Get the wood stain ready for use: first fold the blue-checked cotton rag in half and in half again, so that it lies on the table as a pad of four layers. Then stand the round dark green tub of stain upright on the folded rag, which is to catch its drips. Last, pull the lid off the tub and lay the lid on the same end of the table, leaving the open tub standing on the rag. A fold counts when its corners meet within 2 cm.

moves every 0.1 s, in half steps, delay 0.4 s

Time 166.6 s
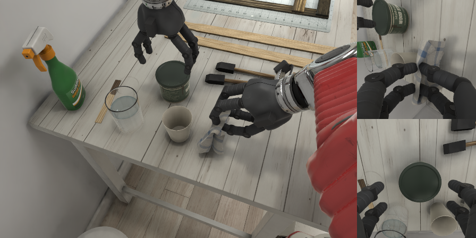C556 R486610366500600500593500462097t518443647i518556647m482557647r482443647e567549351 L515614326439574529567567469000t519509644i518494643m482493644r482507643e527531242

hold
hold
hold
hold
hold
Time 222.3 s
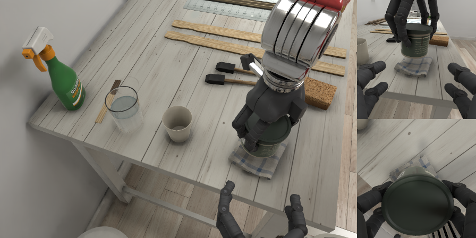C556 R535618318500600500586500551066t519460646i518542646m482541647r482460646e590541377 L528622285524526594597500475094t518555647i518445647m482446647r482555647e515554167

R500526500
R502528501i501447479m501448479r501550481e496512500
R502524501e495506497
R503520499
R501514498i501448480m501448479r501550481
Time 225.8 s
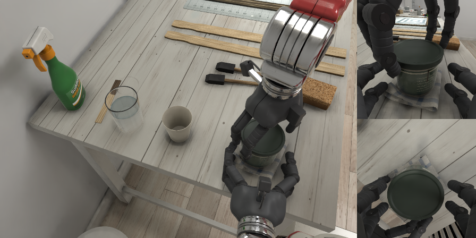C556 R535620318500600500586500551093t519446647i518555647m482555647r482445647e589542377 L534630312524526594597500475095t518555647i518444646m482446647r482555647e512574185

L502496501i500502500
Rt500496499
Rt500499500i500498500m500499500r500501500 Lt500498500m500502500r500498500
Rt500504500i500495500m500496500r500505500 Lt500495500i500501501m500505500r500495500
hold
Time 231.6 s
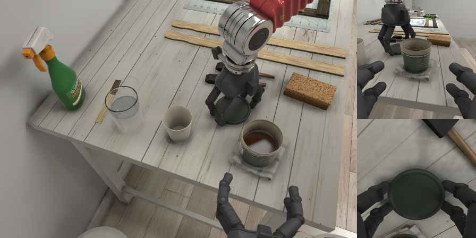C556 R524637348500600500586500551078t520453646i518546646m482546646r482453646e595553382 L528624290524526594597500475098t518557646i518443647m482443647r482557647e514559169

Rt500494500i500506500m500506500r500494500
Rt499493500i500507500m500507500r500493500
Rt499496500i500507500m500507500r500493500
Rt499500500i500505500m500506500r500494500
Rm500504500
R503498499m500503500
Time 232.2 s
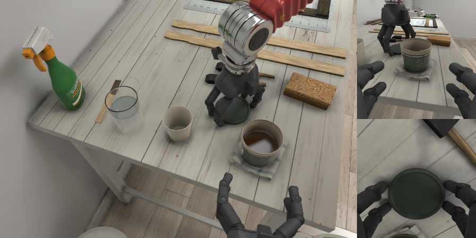C556 R525637348500600500586500551089t519447646i518552646m482551646r482449646e595553382 L528624290524526594597500475098t518557646i518443647m482443647r482557647e514559169

R503480499t500498501i500504500m500504500r500495500e500486500
R502456501i500504500m500503500r500496500e508472503
R502424501t500498500i500501500m500499500r500500499
R501404498i500498500r500503500
R501398498
R501404498i500498500
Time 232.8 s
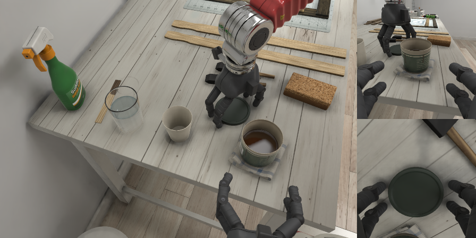C556 R525635348500600500586500551096t519445647i518558646m482558647r482442647e596551383 L528624290524526594597500475098t518557646i518443647m482443647r482557647e514560169

R503422499
R503442499
R500470500
hold
hold
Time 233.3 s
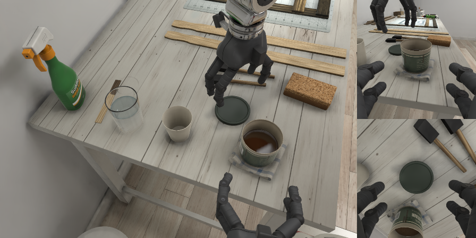C556 R525611348500600500586500551096t519444646i518557646m482557646r482444646e599540383 L528624290524526594597500475098t518557646i518443647m482443647r482557647e515559169

hold
hold
hold
hold
R503496499
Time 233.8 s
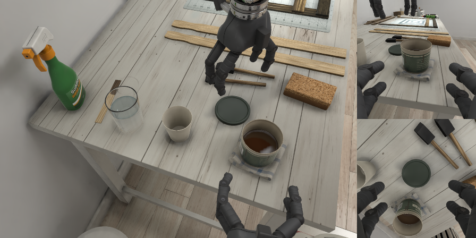C556 R525606348500600500586500551096t519444646i518556646m482557646r482444647e599539383 L528624290524526594597500475098t518557646i518443647m482443647r482557647e515559169

hold
hold
hold
hold
hold
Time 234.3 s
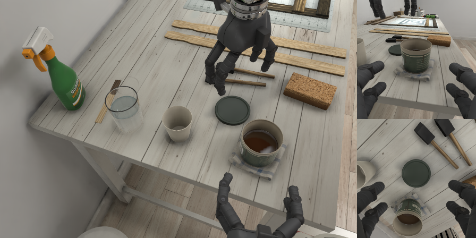C556 R525606348500600500586500551096t519444646i518556646m482557646r482444647e599539383 L528624290524526594597500475098t518557646i518443647m482443647r482557647e515559169

done
